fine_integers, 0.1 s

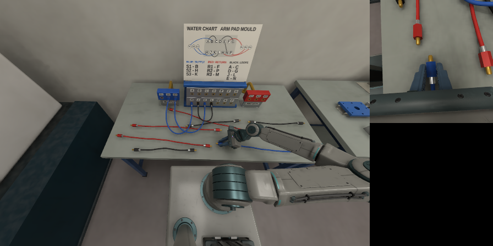R 340 -82 818, 6 57 -82, 99 -10 0, 19. Base. Head 0 55. Camera -4 150 1539, 57 0 -82, 0 -100 0
34022,-8228,81761,-19766,-17825,-6242,1923,0,0,0,-14,9613

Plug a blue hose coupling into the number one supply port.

34318,-7636,83754,-19853,-17747,-6270,20,-8,-1,0,-14,9600
